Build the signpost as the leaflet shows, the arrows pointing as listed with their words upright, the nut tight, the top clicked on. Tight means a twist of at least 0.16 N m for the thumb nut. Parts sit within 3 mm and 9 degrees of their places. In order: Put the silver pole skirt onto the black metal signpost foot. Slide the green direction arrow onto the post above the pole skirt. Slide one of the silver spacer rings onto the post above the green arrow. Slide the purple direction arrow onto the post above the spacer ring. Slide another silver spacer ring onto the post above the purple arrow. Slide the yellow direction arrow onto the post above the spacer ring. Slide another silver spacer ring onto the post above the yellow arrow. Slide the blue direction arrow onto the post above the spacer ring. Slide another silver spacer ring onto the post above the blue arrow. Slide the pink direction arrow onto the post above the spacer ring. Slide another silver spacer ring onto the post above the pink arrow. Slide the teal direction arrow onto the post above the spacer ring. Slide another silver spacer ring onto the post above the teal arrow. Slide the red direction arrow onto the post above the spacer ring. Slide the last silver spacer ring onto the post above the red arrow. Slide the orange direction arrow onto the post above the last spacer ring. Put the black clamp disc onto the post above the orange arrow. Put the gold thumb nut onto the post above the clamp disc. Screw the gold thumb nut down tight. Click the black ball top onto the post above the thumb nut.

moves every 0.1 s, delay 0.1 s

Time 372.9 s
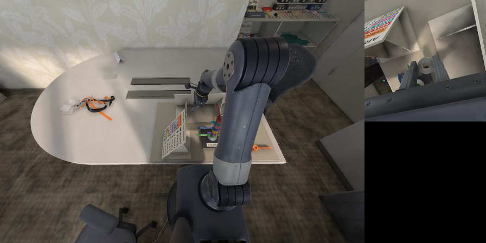C556 R512643370476597501503500600032e529534303 E500556

R500456499
R500455498
R502455498
R508458495
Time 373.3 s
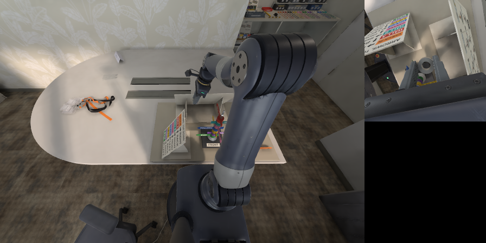C556 R512623370476597501503500600032e530529294 E500556

R515462490
R524473483500499500500
R532485477
R536494474
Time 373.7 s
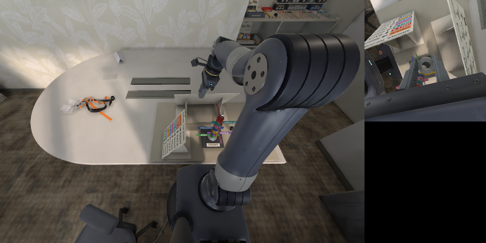C556 R521611363476597501503500600032e533526283 E500556

R537499473500499500500
R536501473
R535501474
R532501476
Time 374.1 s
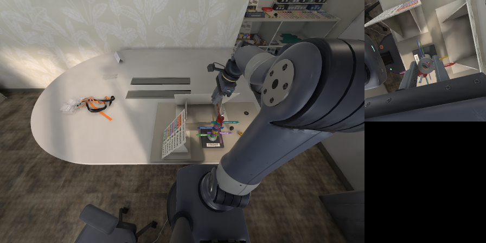C556 R537611352475597501502500600032e535524274 E500556

R527503480499499500500
R519508486
R511512492
R505512497500500499500
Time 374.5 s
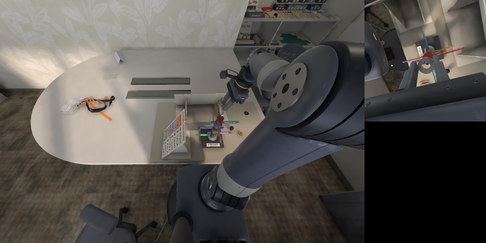C556 R545614345475597500501500600032e536523272 E500556

R502510499
hold
R500501500
hold
